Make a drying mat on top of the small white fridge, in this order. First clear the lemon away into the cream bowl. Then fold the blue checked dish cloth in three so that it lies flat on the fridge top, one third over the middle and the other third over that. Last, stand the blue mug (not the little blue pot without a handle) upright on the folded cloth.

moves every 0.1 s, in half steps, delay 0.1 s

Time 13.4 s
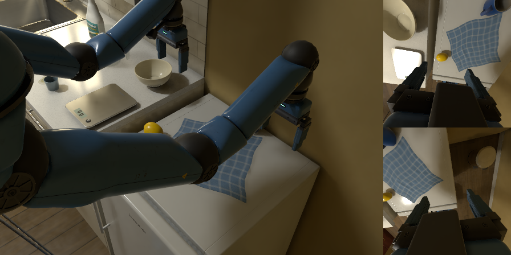C543 R564661416500600500567500426094e507627365 L492659496500600500567500425094e435626445

hold
R500502500 L500502500
R500512500e500514500 L500512500e500514500
R499526498e500530500 L499526498e500530500
R500540500e500540500 L500540500e500540500
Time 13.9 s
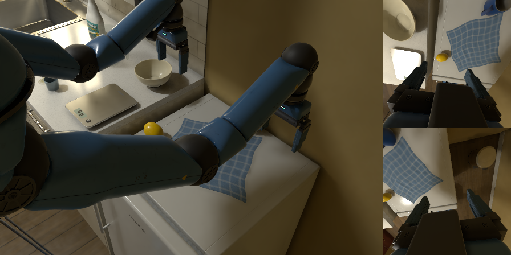C543 R564665415500600500567500426094e507630365 L492663496500600500567500425094e435629445

R500548500e499544498 L501548502e499544498
R500554500e499546498 L500554500e499546498
R500546500e499544498 L499546498e499544498
R499540498e500542500 L499540498e500542500
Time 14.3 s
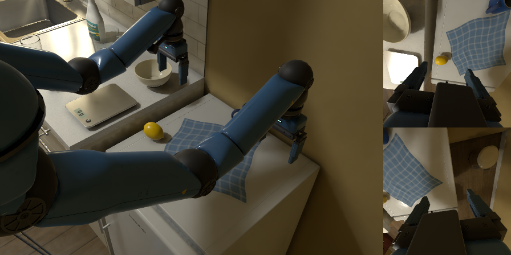C543 R564676416500600500567500426094e507639364 L492674496500600500567500425094e435639445

R497538500e500540500 L499538498e500540500
R498538501e500538500 L499538498e500538500
R500538500e500538500 L500538500e500538500
R500536500e500540500 L500536500e500538500
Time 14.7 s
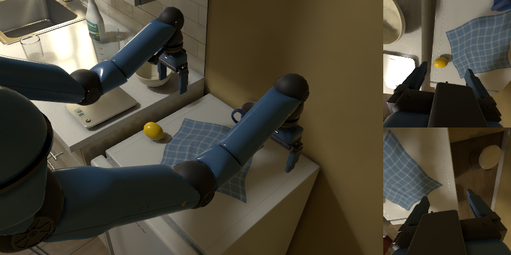C543 R564684416500600500567500426094e507648364 L492683496500600500567500425094e435648445

R499536498e500540500 L500536500e500540500
R500538500e500540500 L500538500e500540500
R500540500e500540500 L499540498e500540500
R500534500e500538500 L499534498e500538500
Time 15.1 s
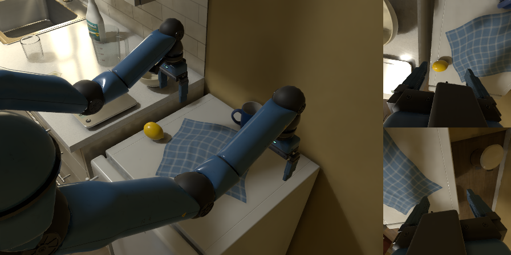C543 R564693416500600500567500426094e507657364 L492691496500600500567500425094e435657445

R499522498e501534502 L500522500e501532502
R499510498 L500508500
hold
hold
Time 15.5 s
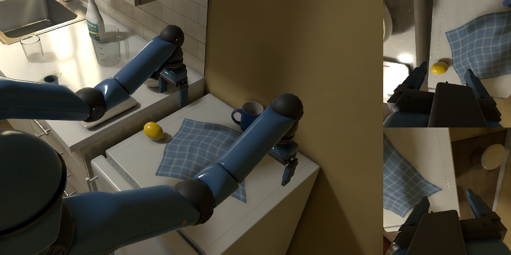C543 R564696416500600500567500426094e507661365 L492694496500600500567500425094e436661445

R499500498
hold
L500502500
L497504500502506496500
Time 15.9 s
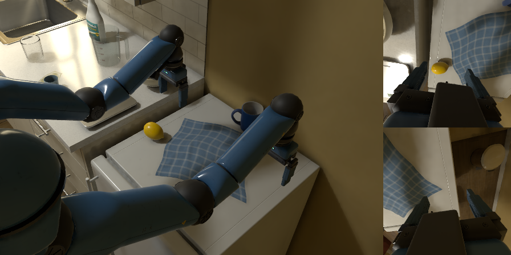C543 R564696416500600500567500426094e507661365 L492694496500600500567500425094e435661445

L494504499505512493500
L490506498510518490500
L489508496511524486496
L488510495511526486500
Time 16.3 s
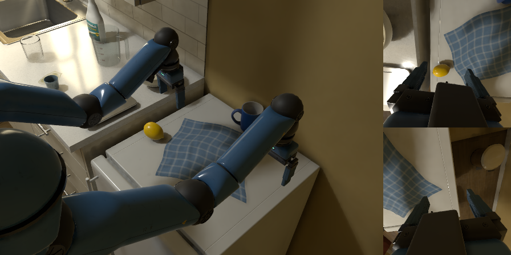C543 R564696416500600500567500426094e507661365 L490696495509599506556500417094e431668442

L489508496513526487493
L486510496511530491500
L485512494508532494500
L484514493505532496500
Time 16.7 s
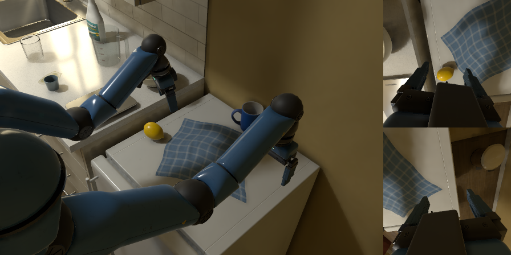C543 R564696416500600500567500426094e507661365 L487698494518598510536503407087e425675438

L481514492504534499497
L482512491504534499500
L482512491506532498497
L482512494509532498500
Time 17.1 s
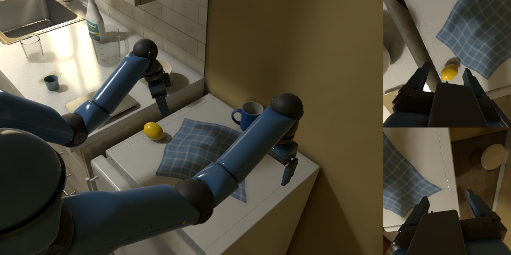C543 R564696416500600500567500426094e507661365 L483701493522597509511507401081e420679436

L482512494509532498500
L482512491506532498500
L482512491506534498500
L482512491507534499500
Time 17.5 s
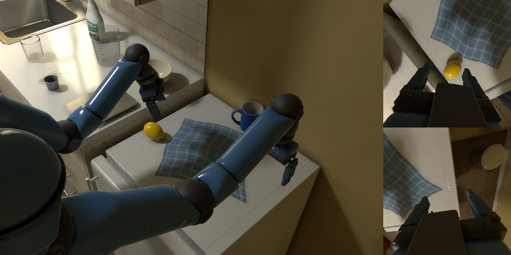C543 R564696416500600500567500426094e507661365 L480704491526596509486513402081e416683434

L481512492506532501500
L481512492501530502500
L482510491500528503500
L486508493498522504500
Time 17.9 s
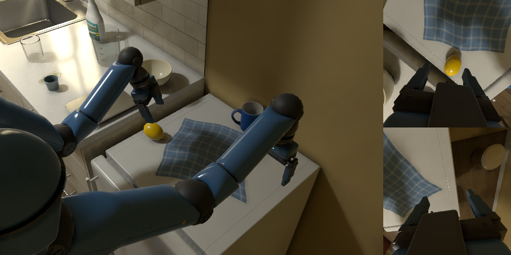C543 R564696416500600500567500426094e507661365 L476706489527596505463515408081e413685433

L491506495498516504500
L495502497500510503500
hold
hold
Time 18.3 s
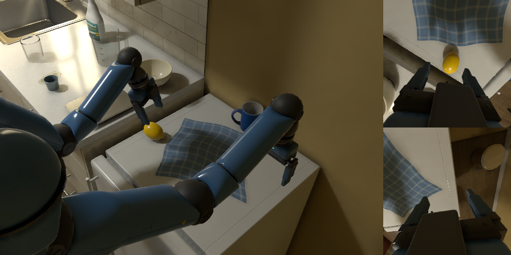C543 R564696416500600500567500426094e507661365 L474707489525597502455513412081e413685433

L500520497497500503500
L502540496494500505500
L502552496494500505500
L500556497494500508500
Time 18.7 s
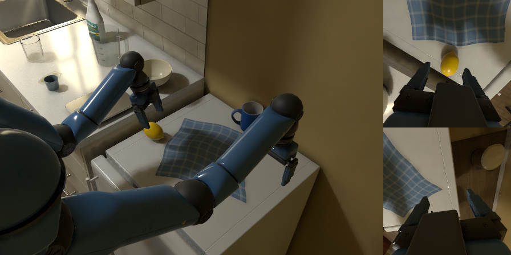C543 R564696416500600500567500426094e507661365 L475715488522597498455509411081e412685432

L499558496494500508500
L502556496492500506500
L501550494494500505500
L500538497497502505500
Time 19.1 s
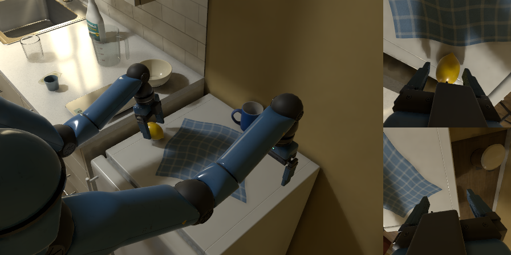C543 R564696416500600500567500426094e507661365 L475727487517598493454501411081e413685433

L499520498
L500504500500500500500
hold
L500498500500500500496
hold
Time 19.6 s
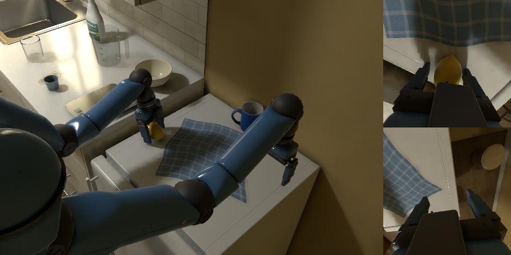C543 R564696416500600500567500426094e507661365 L475730487515598492454500411081e413684433

hold
L499500498500500500496
hold
L500500500500500500496
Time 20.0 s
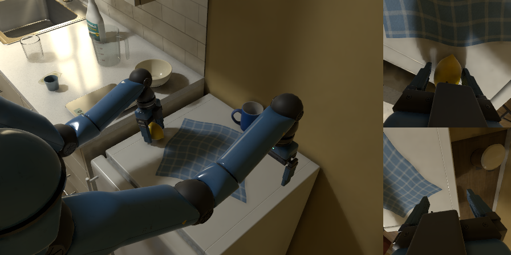C543 R564696416500600500567500426094e507661365 L475730487515598492454500411074e413685433

hold
L500498500500500500496
hold
L500500500500500500496
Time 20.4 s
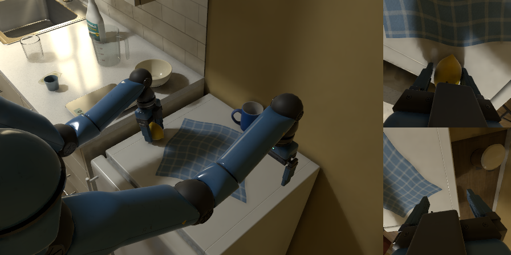C543 R564696416500600500567500426094e507661365 L475730487515598492454500411066e413684433

hold
L499498498500500500496
hold
L500500500500500500496
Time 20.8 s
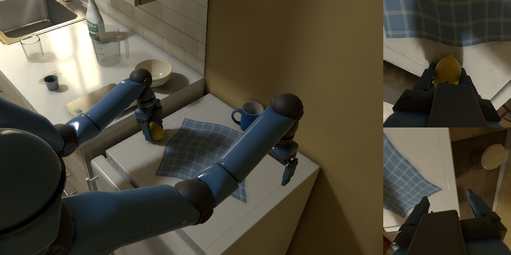C543 R564696416500600500567500426094e507661365 L475730487515598492454500411058e413685433

L500500500
hold
L500500500500500500496
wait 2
L499478506505498496496
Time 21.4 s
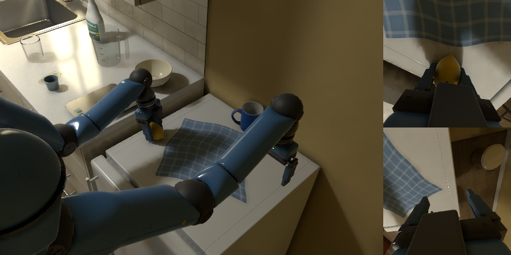C543 R564696416500600500567500426094e507661365 L475730487515598492454500411055e414684433

L500452513508498491500
L500426516511500488500
L501408520514498489500
L499400524514496486500
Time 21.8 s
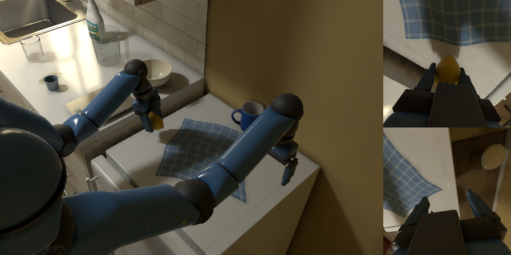C543 R564696416500600500567500426094e507661365 L475715491523597501455511411055e413685433

L498402530514492486500
L499412542510484487500
L496424552507476489500
L493450555502470490500
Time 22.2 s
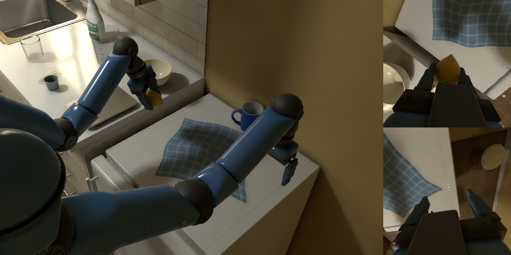C543 R564696416500600500567500426094e507661365 L475695500532594512468522408055e414681439

L492474553498468491500
L493488552495466494500
L493494552496466495500
L492496550495466494500
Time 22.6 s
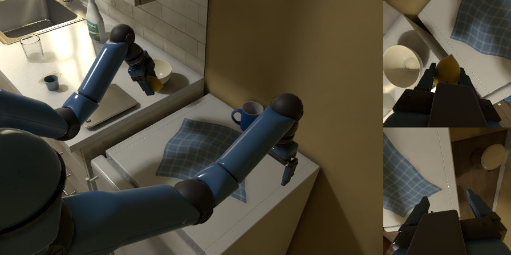C543 R564696416500600500567500426094e507661365 L473692511533593517493521402055e414677444

L492496550495466494500
L492496550493466495500
L492494550495468494500
L494494549495468494500
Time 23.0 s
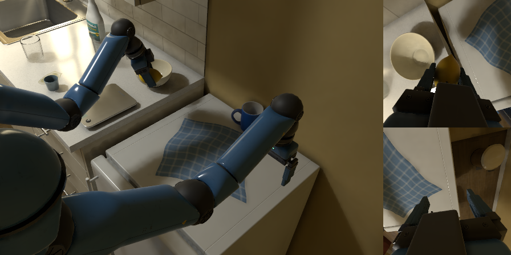C543 R564696416500600500567500426094e507661365 L472691523532592521519515403055e415673450

L492496550494466492500
L492496550494466492500
L492496550496468493500
L492494550496468493500
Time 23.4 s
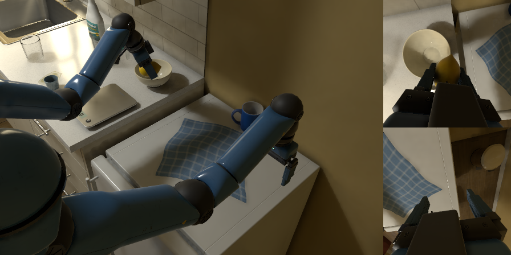C543 R564696416500600500567500426094e507661365 L470691534531592525544509411055e415667456

L491494549495466491500
L492494548495468491500
L493494545495470491500
L495496535496476493500
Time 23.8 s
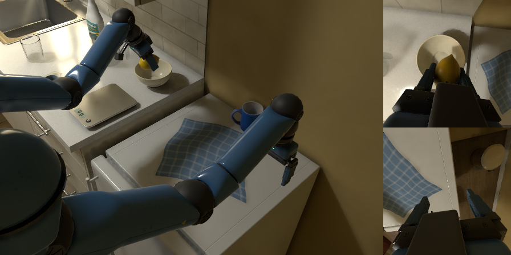C543 R564696416500600500567500426094e507661365 L469690545531591528565502424055e415661461

L496496524499484496500
L497496513500492497500
hold
L499498498500500500500
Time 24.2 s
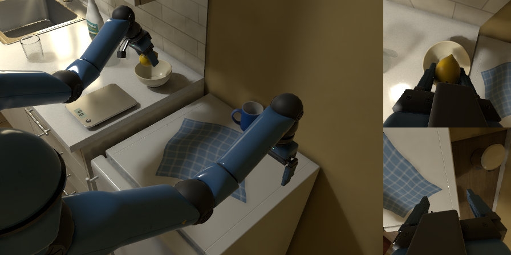C543 R564696416500600500567500426094e507661365 L468690549531590530571500429055e415659463

hold
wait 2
L504516502
L508536504
L509548505
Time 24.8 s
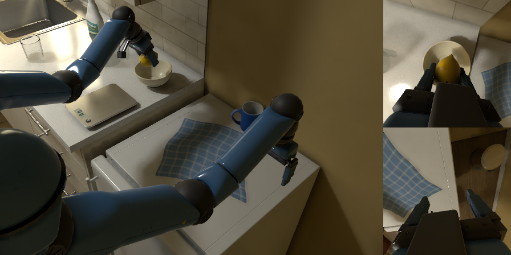C543 R564696416500600500567500426094e507661365 L469693549530591530571500429055e415659463

L508550506
L508552506
L508550506
L507544505
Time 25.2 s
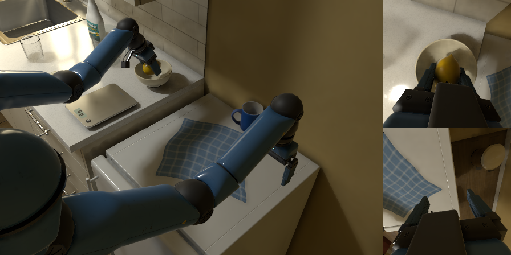C543 R564696416500600500567500426094e507661365 L471705551530591530571500429055e416658463

L507536505501502502516
L504520502
L500504500500500500500
hold
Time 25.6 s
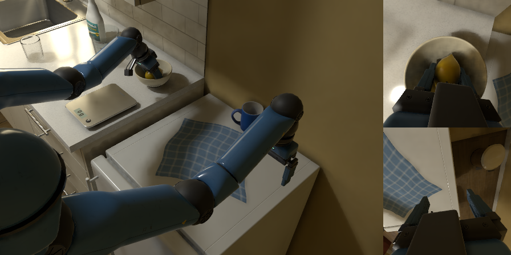C543 R564696416500600500567500426094e507661365 L472711552530591530570500429062e417656464

hold
hold
hold
hold
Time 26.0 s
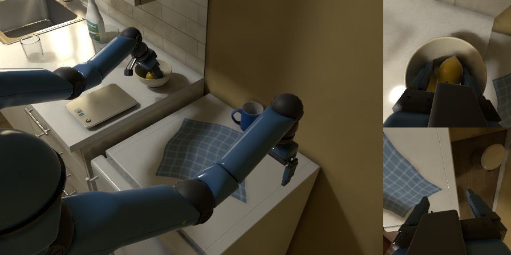C543 R564696416500600500567500426094e507661365 L472711552530591530570500429070e417656464

R498500501502498499500 L496478495
R497502503505498496496 L492454494
R496504501505498496500 L490430490
R496504501505496496487 L489416486500498500497
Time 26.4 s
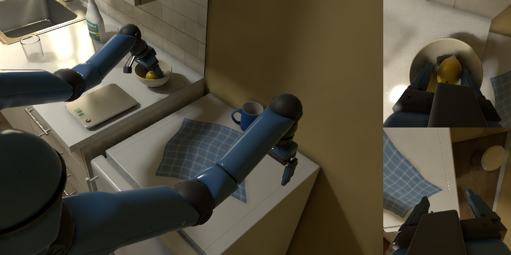C543 R564697416501600502568500426094e506663364 L471704551530591530570500429071e416658463

R496506501505496493500 L492418471497496500500
R494508502506496492478 L496436451496496501490
R493512504508492494500 L507474430494494502500
R490516503506490495491 L514510413494490502483
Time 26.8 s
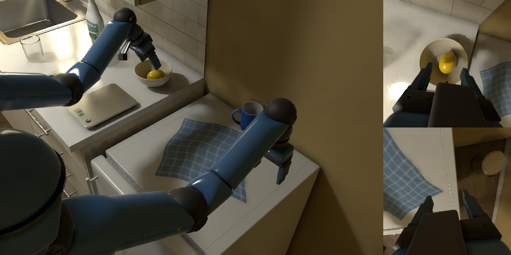C543 R562698417506600506570500429071e503668362 L469689542529591529572499431067e416663458

R485520504503488497500 L517528404494490502500
R483522504502486499491 L518530402493490504492
R483522504501486502500 L518530402493488504500
R480522504500486503490 L517532404493488504493
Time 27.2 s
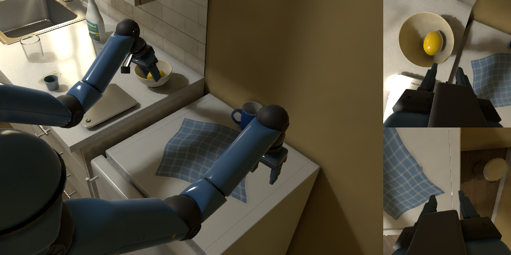C543 R559703418507599510577501436053e500671360 L473694522525593527578497437046e417675445

R480522504498486501500 L517532404493490504500
R481522505500486500491 L518530402493490504492
R483522504501486502500 L518530402494488502500
R481522502501486502490 L517530404494488502493
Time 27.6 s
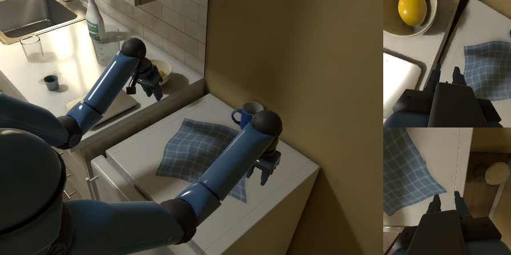C543 R555708419505599510583502445034e497674359 L477701500521595524583496444031e416683432

R483522504502486499500 L517530404493490504500
R483520504503488497500 L517530404493490504500
R484520505505488496500 L517530404494490502500
R484520505505488496500 L515530405495488504500
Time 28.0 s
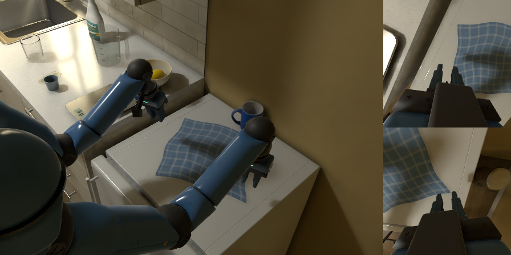C543 R551713420504599512588502453024e494677358 L480708479517596522587496451024e414689421

R484518503503488497500 L515530405494488505500
R487514503503490497500 L518528405493490504500
R490512503503492497500 L518528408494490502500
R493510504502494499500 L514526413495490504500
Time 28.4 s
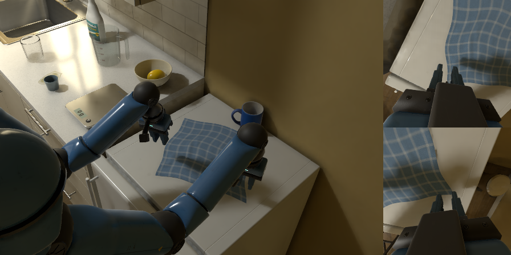C543 R548717420506599515592501461024e491680356 L484715458512597519591497459024e413692412

R494508502502494499500 L511520431497492503500
R494508499 L508514452497494500500
L504508476497498500500
R498500501
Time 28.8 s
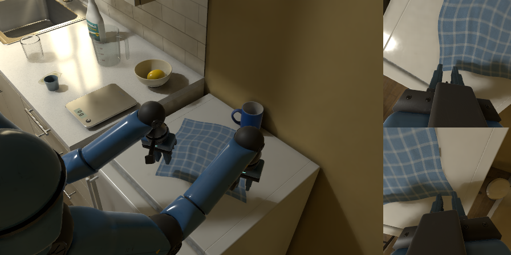C543 R547719421506599516593500464024e490681355 L486719444510598518594497465024e412693407

L500500500
hold
R500500500 L500502500
R500514503500498500500 L500514503
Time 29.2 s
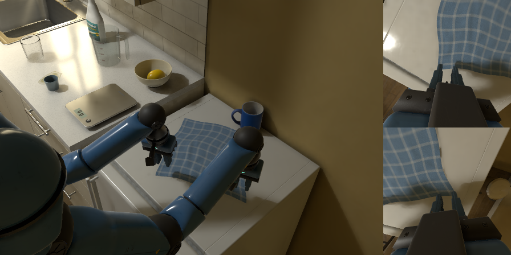C543 R547719421506599516593500464024e490681355 L486719444510598517593497464024e412693408

R498528507 L498528504500498503500
R496536508 L499536506498498504500
R498538510502500499500 L501538507498500504500
R498536510502498499500 L498536507500500503500
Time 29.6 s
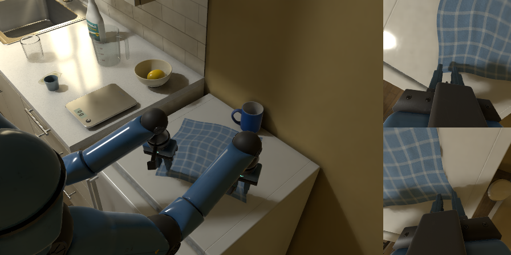C543 R547727423506598516594500465024e489681355 L486727445507598516594499465024e412693408

R498528507 L498528504
R498514504 L500516503
R498504501
L500498500500500500500
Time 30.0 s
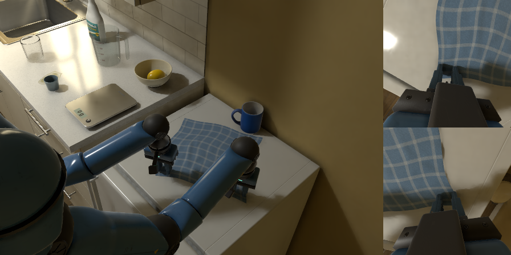C543 R546731424506598517594500466024e489681355 L486731446506598517594500465024e411693408

hold
L500500500
R502502499 L500502500
R500504500 L500504500
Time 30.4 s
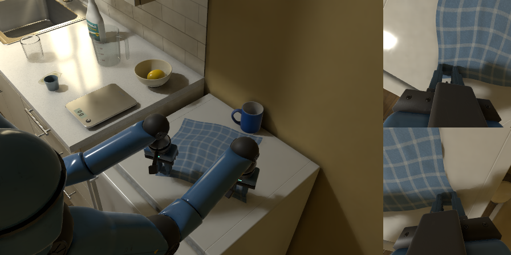C543 R546731424506598517594500466024e489681355 L486731446506598517594500465024e411693408

R500506500 L500506500
R500508500 L500508500
L500510500
R500506500 L500508500
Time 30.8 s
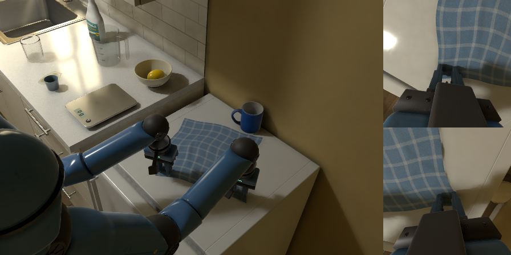C543 R546731424506598517594500466024e489681355 L486731446507598517594500465024e411693408

hold
R500508500500500500490 L500508500498500501490
R497508500499500498490 L502508499498500501490
R493508501497500500490 L506508498500500500490
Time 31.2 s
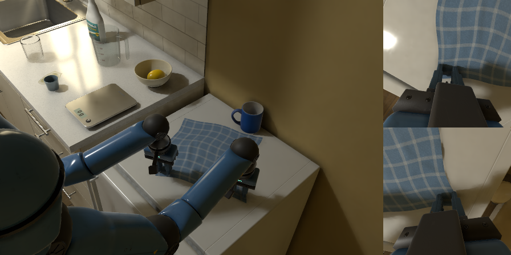C543 R546731424507598517594499466020e489681355 L486731446506598516594500465020e411693408

R491506502498500501490 L507508496500500500490
R494508502500500500493 L507508496500500503493
R494508502500500500493 L507508496500500503493
R491508502500500500493 L506508498500500500500
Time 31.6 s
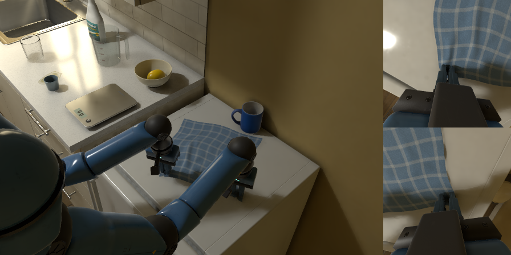C543 R545731424507598517594499466005e488682355 L488731445506598516594501465005e413693408

R496508501 L504508499500500500495
R498508501498500501495
R500508500
hold
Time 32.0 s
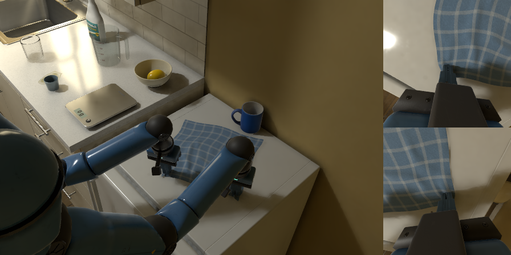C543 R544731425507598517594499466002e488682356 L488731445506598517594500465000e413693408

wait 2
R480496482501506502500 L485496497500506500500
R458488465500512503500 L470488491500512503500
R446486456500516503500 L460486489501516504500
R438488453501518504500 L456490487503518503500
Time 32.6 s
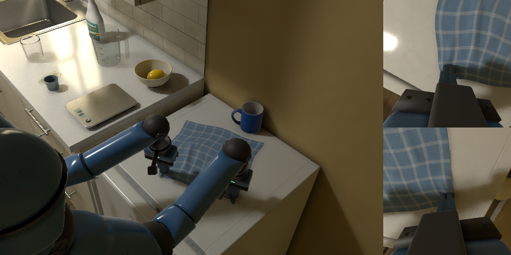C543 R538729420507598516592500460002e482688350 L484730444506599516592501460000e409694406

R435494449501520504500 L453494487501518502500
R437498451501520504500 L456498487500520503500
R436502454501520504500 L460502489501520504500
R438506455501520504500 L461506490501518504500
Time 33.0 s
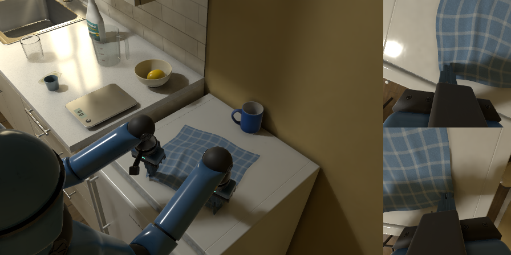C543 R524728409507598517585503447002e471694339 L474728441506598516584503447000e400697403

R440508458501518504500 L463508489501518504500
R447508463500516503500 L466508489501516504500
R467504478500510503500 L479504494501510502500
hold
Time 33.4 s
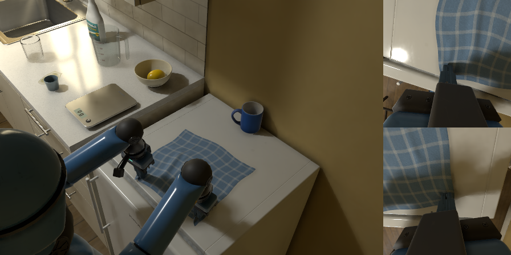C543 R512730401507598517577505437002e463698330 L467730439506598516577506436000e394699401

hold
hold
hold
hold
